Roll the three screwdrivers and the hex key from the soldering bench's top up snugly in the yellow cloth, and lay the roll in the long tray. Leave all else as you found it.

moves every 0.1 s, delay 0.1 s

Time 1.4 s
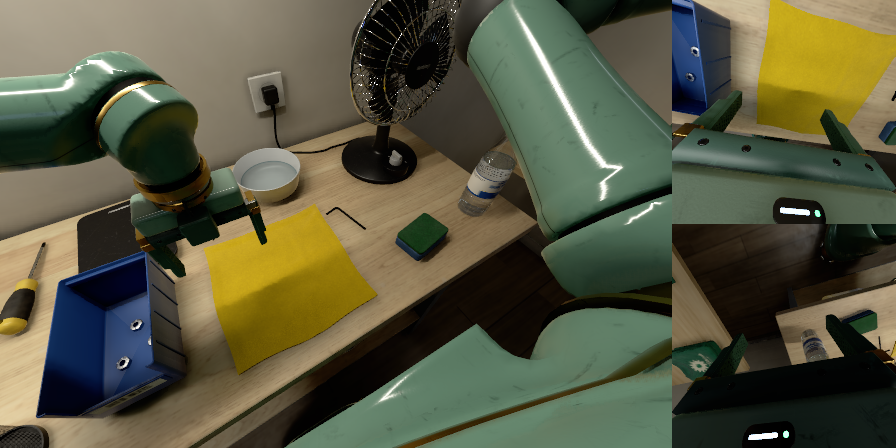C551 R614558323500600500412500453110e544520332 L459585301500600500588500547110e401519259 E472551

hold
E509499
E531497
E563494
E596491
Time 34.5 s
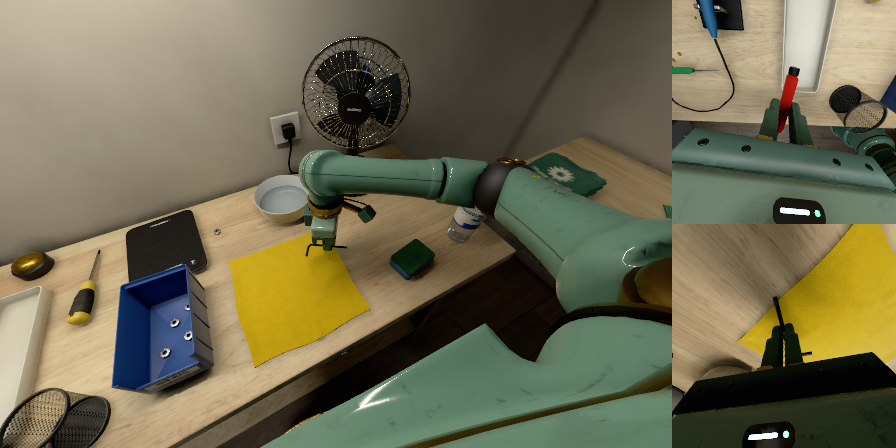C550 R495628337501600500496500400005e566572326 L350603247500600500596500529015e372540178 E475550

R486502489500483501500
R486504489500484501500
R487507489500484500500
R487509488500484500500
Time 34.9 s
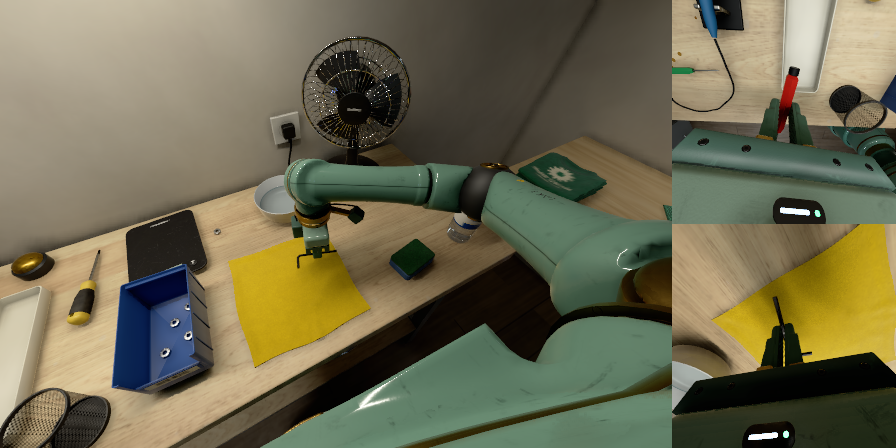C550 R488630332500600500522500402005e561574325 L350603247500600500596500529015e372540178 E475550

R489508489500486500500
R492506492500488500500
R494505494500491501500
R496504496500494501500
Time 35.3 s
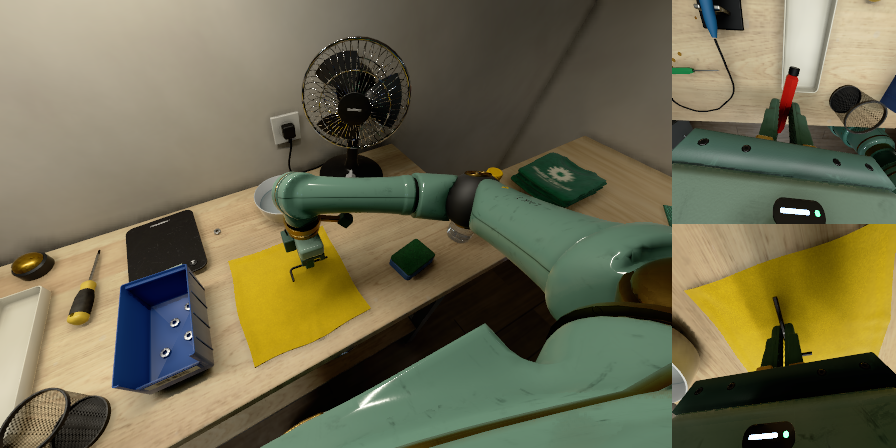C550 R484633328500600500539500408005e557577324 L350603247500600500596500529015e372540178 E475550

R498502498
hold
hold
hold
R500501500
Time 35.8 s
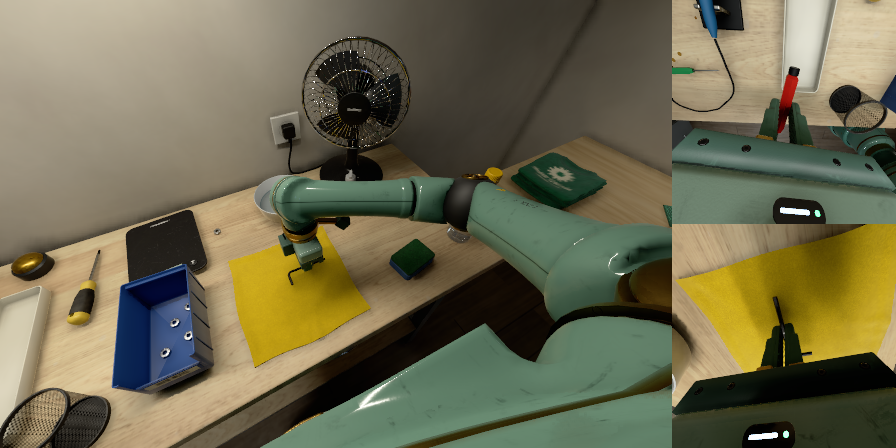C550 R484634328500600500541500409005e556577324 L350603247500600500596500529015e372540178 E475550

R500503500501499499500
R499505500
R499505500
R500505500
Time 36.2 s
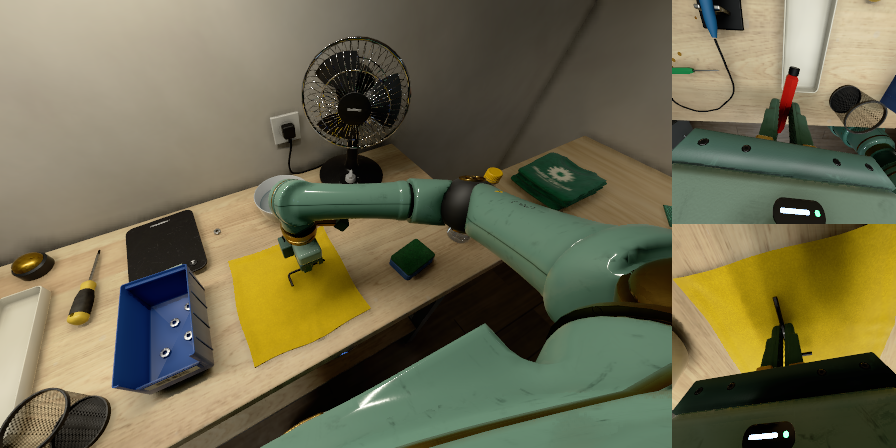C550 R483636328501600500542500409005e555578323 L350603247500600500596500529015e372540178 E475550

R500505500
R500505500
R500504500
R500503500
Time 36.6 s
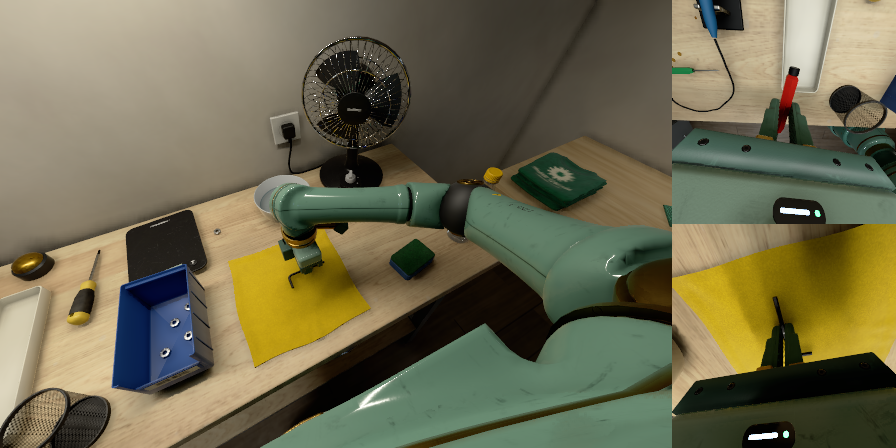C550 R483638328501600500542500409005e555579322 L350603247500600500596500529015e372540178 E475550

R500502500
R501502500
hold
R500501501
